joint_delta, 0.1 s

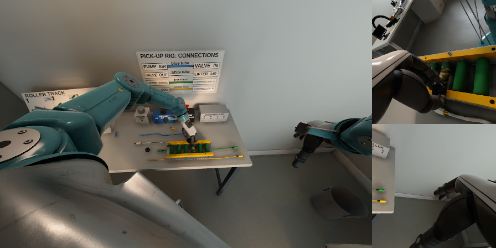R joints 70 31 -57 122 43 -107 68, 459 -115 347, 0 0 -100, 100 0 0, 96, tips 15 -12 123, 21 106 124, 4 106 125. L joints 81 40 -124 59 -28 53 69, 465 279 70, 0 1 -100, 13 99 1, 20, tips 15 -30 124, 24 -64 125, 6 -65 125. Torso joints 412. Base. Head 35 47. Camera 102 45 668, 56 39 -73, 57 -82 0

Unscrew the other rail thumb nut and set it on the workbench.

R500501500499500501499500 L536582457670515248707485t502483495i499507498m500509497 B500500500
